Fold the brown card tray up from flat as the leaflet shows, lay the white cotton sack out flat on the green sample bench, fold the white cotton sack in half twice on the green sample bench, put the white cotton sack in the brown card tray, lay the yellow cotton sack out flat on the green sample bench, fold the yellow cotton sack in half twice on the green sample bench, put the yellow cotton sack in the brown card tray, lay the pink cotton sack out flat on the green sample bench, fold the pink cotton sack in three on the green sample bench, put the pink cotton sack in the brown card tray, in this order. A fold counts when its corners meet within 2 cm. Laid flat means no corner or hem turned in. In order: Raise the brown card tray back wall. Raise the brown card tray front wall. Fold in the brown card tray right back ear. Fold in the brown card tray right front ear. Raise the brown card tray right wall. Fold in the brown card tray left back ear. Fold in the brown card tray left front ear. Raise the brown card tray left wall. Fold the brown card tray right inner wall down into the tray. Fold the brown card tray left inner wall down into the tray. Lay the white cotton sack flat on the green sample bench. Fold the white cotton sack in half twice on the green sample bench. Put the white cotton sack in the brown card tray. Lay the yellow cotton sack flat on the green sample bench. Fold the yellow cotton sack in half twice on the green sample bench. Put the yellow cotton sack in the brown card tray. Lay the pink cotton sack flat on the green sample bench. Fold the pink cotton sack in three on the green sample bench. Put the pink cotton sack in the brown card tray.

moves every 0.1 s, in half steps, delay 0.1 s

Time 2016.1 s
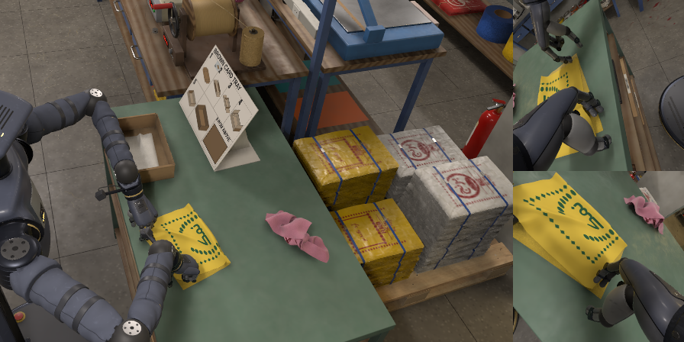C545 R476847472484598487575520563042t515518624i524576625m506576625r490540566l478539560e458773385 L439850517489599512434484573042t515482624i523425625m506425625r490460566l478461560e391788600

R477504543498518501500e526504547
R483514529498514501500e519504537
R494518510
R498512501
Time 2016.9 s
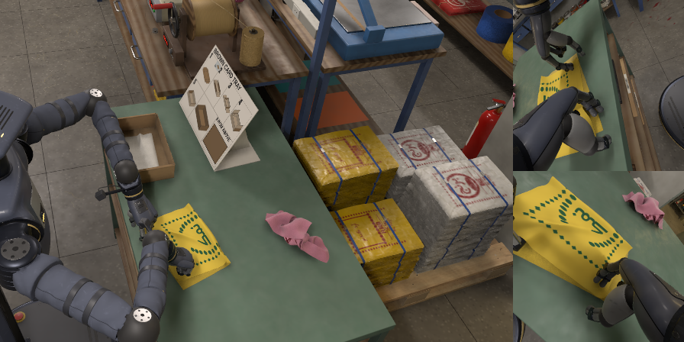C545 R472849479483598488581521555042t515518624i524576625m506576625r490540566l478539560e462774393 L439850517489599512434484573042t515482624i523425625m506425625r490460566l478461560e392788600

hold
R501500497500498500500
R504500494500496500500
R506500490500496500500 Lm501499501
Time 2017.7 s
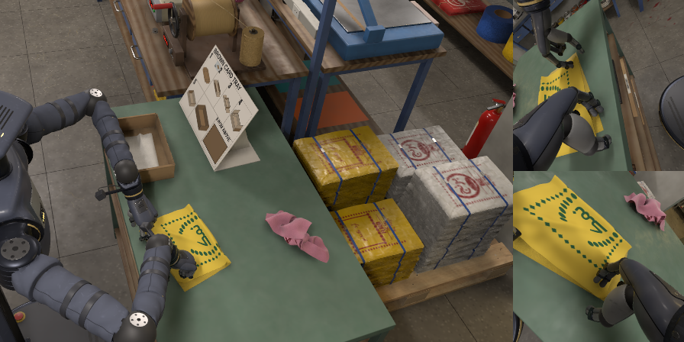C545 R474849476483598488578521559042t515518624i524576625m507576625r490540566l478539560e461774390 L439850517489599512434484573042t515482624i523425625m507425626r490460566l478461560e391788600

R509500487500494500500 Lm500499500
R510500488500494500500
R508500489500494500500 Lm499500500
R506500490500494500500
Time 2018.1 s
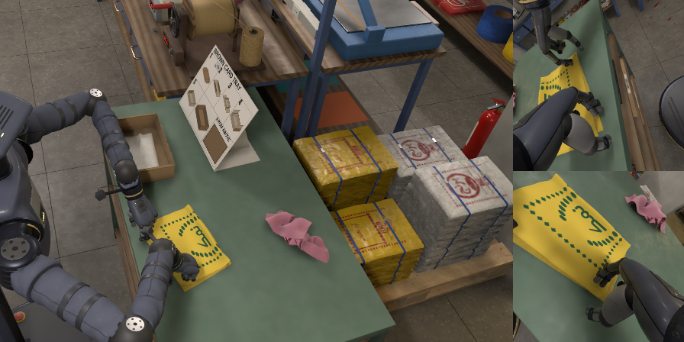C545 R476849474483598487575521562042t515518624i524576625m507576625r490540566l478539560e459773387 L439850517489599512434484573042t515482624i523425625m507424626r490460566l478461560e391788600

R505500493
R503500496m500499500
hold
hold
R504500494m499500500
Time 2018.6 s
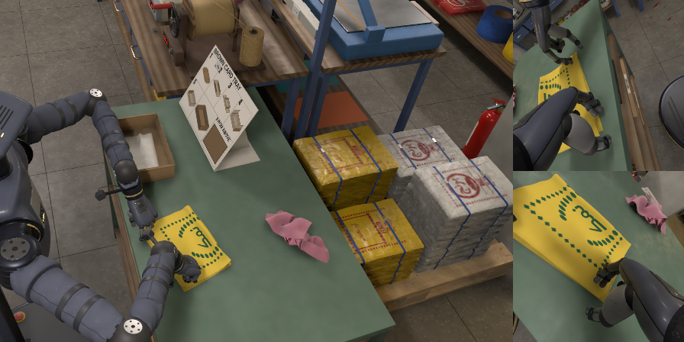C545 R477849472484598487574521564042t515518624i524576625m507575625r490540566l478539560e458773385 L439850517489599512434484573042t515482624i523425625m506425625r490460566l478461560e391788600

R506498490 L500500500m500499500
R506490490 L500492500
R504480494 L500480500500498500500
R502470495m501500500 L503470505500490500500
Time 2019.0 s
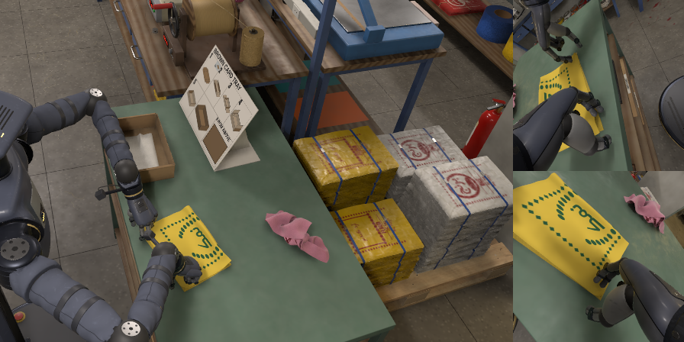C545 R478848470484598487574521564042t515518624i524576625m506575625r490540566l478539560e457773384 L439848517489599512434484573043t515482624i523425625m506424625r490460566l478461560e392787600

R497466495 L508464512498482501500m500501500
R495464491501502502500 L512462519499470503500
R496466488503504501500 L514464522499460503500
R497466486503506501500 L517464525499454503500
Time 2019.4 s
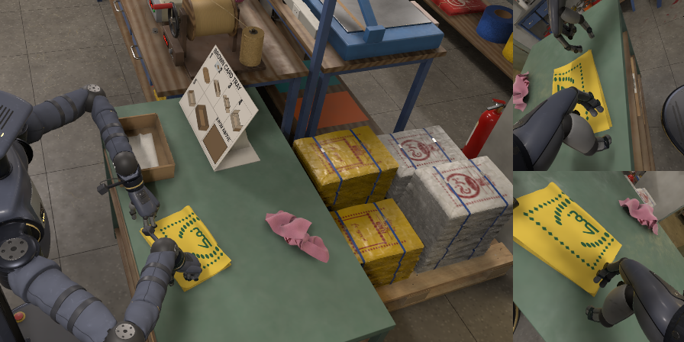C545 R477840469483598487574521563042t515518624i524576625m507575625r490540566l478539560e456770381 L441841520486599509422484561042t515482624i523425625m506425625r490460566l478461560e391784601

R497466486e487482484 L518464527499454503500e496482506
R495466487501504502500 L515466526497454504500e498476505
R496466488502504504500 L515466526497454504500e501480502
R496466488504504503500 L515466526500454504500
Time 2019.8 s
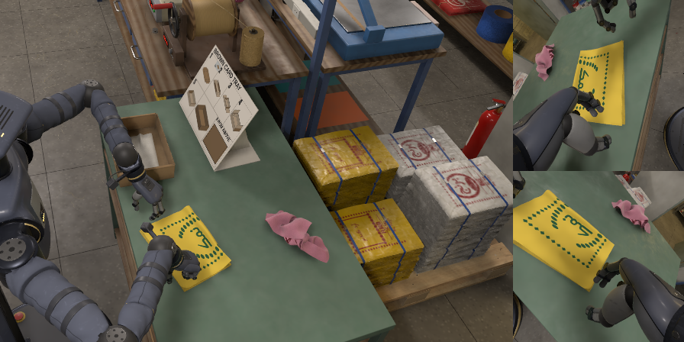C545 R477833466482598490576521561042t515518624i524576625m507575625r490540566l478539560e453767377 L444833526482598501406482531042t515482624i523425625m506425625r490460566l478461560e390780603

R495466487503504501500 L515464526500456504500
R497466486501506502500 L515464526499456503500
R496468488501504502500 L514468524499458503500
R498482492501502502500 L510480515501474502500
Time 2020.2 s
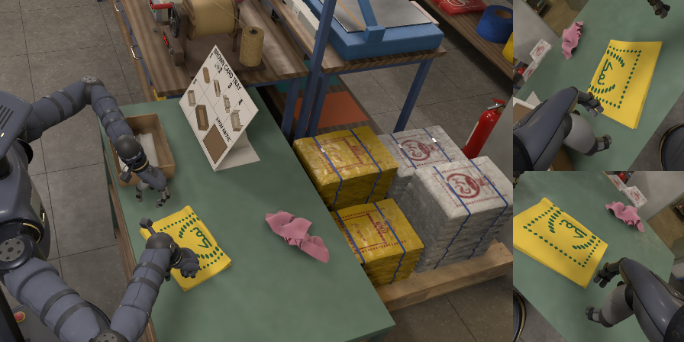C545 R476825463481598492578520559042t515518624i524576625m507575625r490540566l478539560e450765374 L448825531480598494402480498042t515482624i523425625m506425625r490460566l478461560e390777603

L503494505
R500500500 L500500500500500500500
hold
R499500503t500495500i500504500m500505500 L503500501t500504500i500496500m500496500
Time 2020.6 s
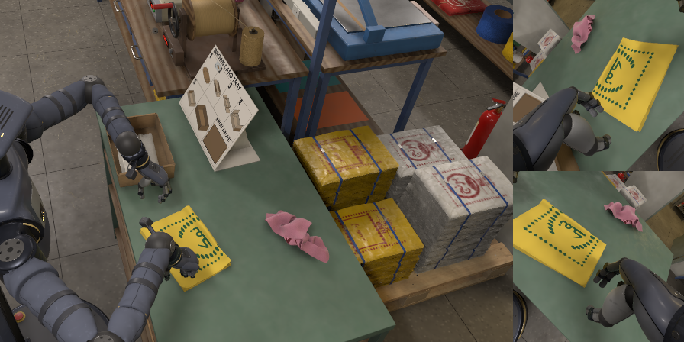C545 R476824462480598492579521558042t515518624i524576625m507575625r490540566l478539560e449764373 L449824532480598492403479490042t515482624i523425625m506425625r490460566l478461560e391776603

R498500510501490497500t500489500i500510500m500511500 L515502503501508497500t500511500i500489500m500489500
R497502521503478496500 L534504505502516495500
R497504533504466494500 L557506507502526495500
R494506541504456491500 L573506510503534492500
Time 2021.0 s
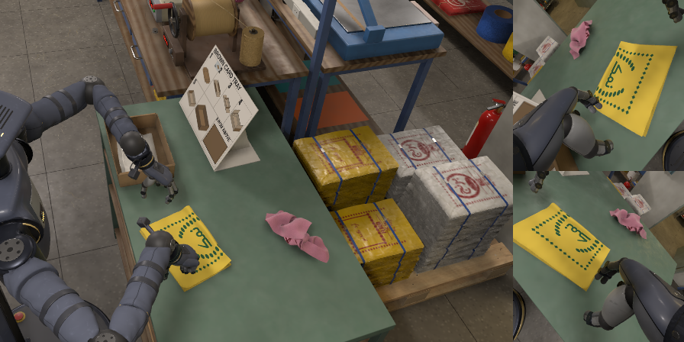C545 R475824465482598492574519565059t515510624i524584625m507584625r490540566l478539560e450764374 L452824533482598494402481496060t515490624i523416625m506416626r490460566l478461560e391776602

R493506544505452493500 L578506512502536490500e517498489
R493506544505450493500 L578506512502536490500
R493506544505450493500e520498526 L580504511502536490500
R491508545505452493500 L575506507502538490500
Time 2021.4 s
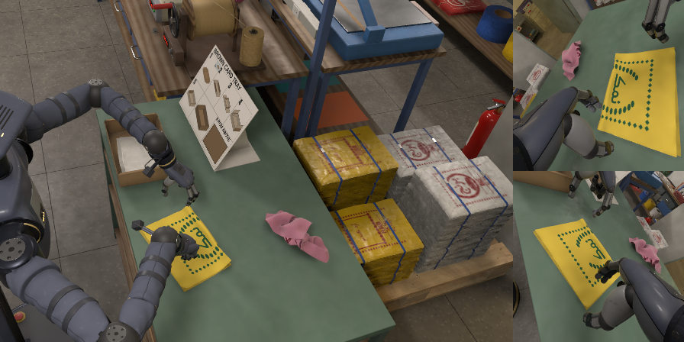C545 R474826475493599490544512589063t515507624i524586625m507586625r490540566l478539560e454765379 L471826536487599501404487525064t515493624i523414625m506414625r490460566l478461560e396777599

R490514541506452495500 L561514496500536491500
R488520538507450496500 L545522484498532492500
R486524534508450498500 L533526472496530493500
R484528531507450501500 L525528465496528493500
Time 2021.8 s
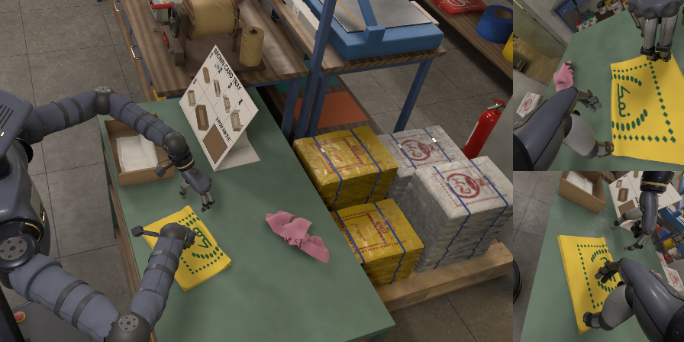C545 R472829484499600493508507599063t515507624i524586625m507586625r490540566l478539560e458767385 L484829534493600503413492549064t515493624i523414625m506414625r490460566l478461560e402779594

R482530531507450501500 L522528464496528493500
R483530533507450501500 L523528466495530494500
R484530535505450502500e519526542 L525528465495530494500
R485530532505452502500e519526551 L522530464497528495500
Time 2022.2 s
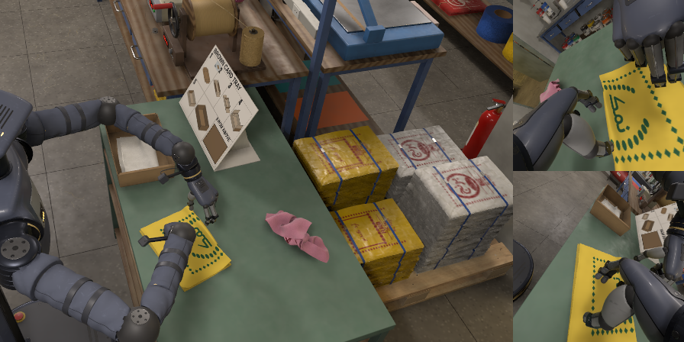C545 R469836491500600498471502596063t515507624i524586625m507586625r490540566l478539560e462773393 L489836526498600501426498567064t515493624i523414625m506414625r490460566l478461560e407785588

R486530530505454502500e516530548 L521530467497526495500
R486532525505460502500e511528539 L519532472495522496500
R490538516504476500500 L511538483498514496500
R496540506502490499500 L504540494499506498500
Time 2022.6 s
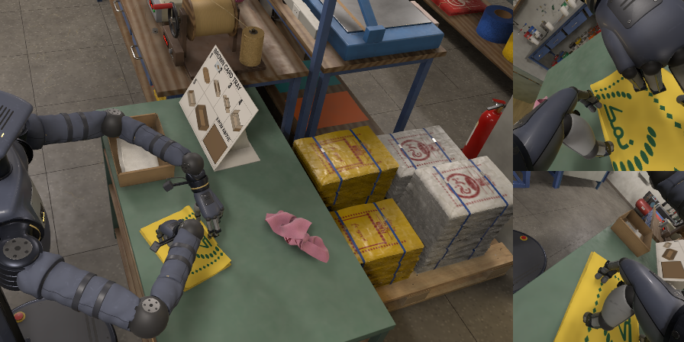C545 R466843498499600502443498582063t515507624i524586625m507586625r490540566l478539560e466779403 L494843519501600498439502579064t515493624i523414625m506414625r490460566l478461560e411791580

R498534501 L500534500
R500524500 L499526498
R500514500 L499512498
hold
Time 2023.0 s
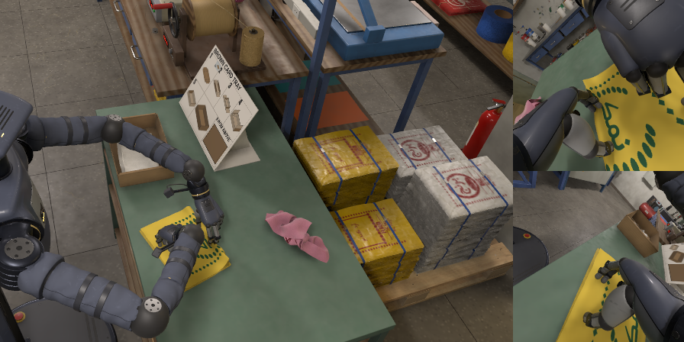C545 R466849498499600502441498580063t515507624i524586625m507586625r490540566l478539560e466783405 L494849519501600498440502580064t515493624i523414625m506414625r490460566l478461560e411795578

hold
hold
L494500496
L490500494e498494505
L493500495
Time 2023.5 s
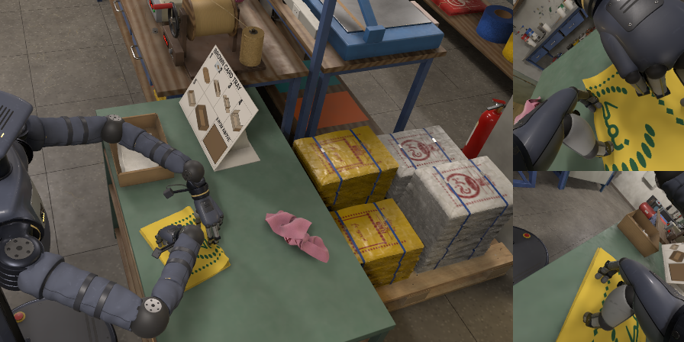C545 R466850498499600502441498581063t515507624i524586625m507586625r490540566l478539560e466784405 L493849518501600498440502580064t515493624i523414625m506414625r490460566l478461560e411795578

L497500499
hold
L500500500
hold
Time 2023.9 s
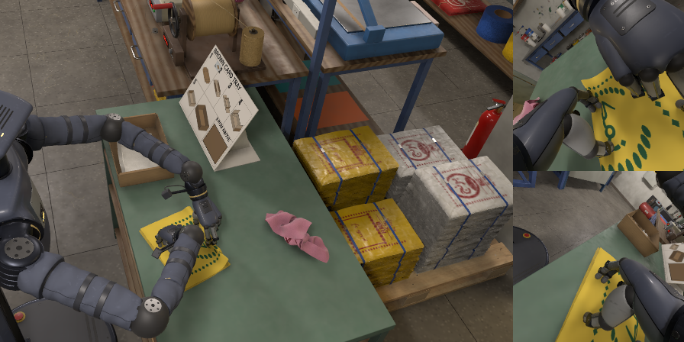C545 R466850498499600502441498581063t515507624i524586625m507586625r490540566l478539560e466783405 L492850518501600498440502580064t515493624i523414625m506414625r490460566l478461560e411794579

R500502500 L499502498
R500506500 L500504500
R500510500 L500508500
R500510500 L500508500
R499510498 L500508500
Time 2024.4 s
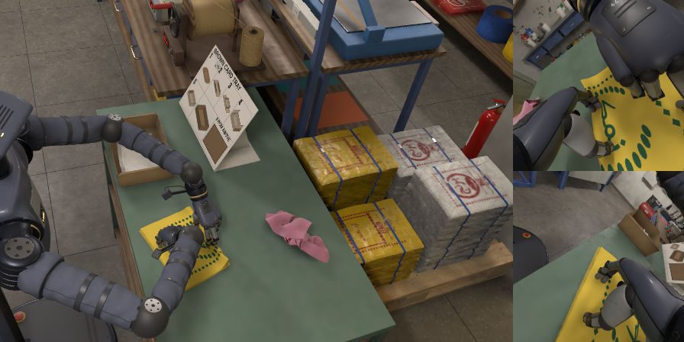C545 R466851498499600502441498581064t515507624i524586625m507586625r490540566l478539560e466784405 L492851518501600498440502580064t515493624i523414625m506414625r490460566l478461560e411795578

R499514498 L500510500
hold
Rt500501501i500501501
Lt502499500i501500500
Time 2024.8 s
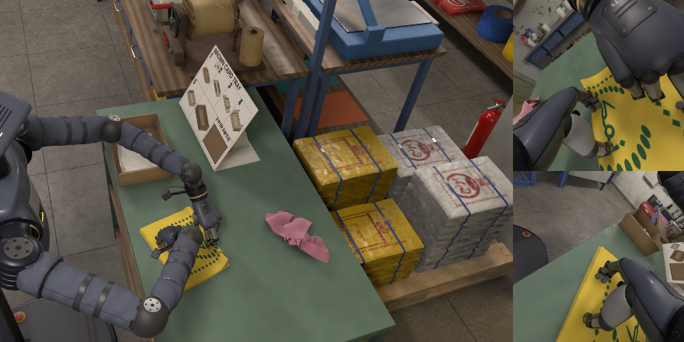C545 R466851498500600502441499581064t515507624i524586625m507586625r490540566l478539560e466784406 L492851517502600498440502580064t514493624i523414625m506414625r490460566l478461560e411795578

Rm500501501
Rt500505500i500496500m500496500 Lt501494500i500504500m500504500
R502512499m500495500 Li500505500m500505500
Ri500496500m500495500 Li500506500m500505500
R499510498t500505500i500495500m500495500 L501510502t501494500i500505500m500505500
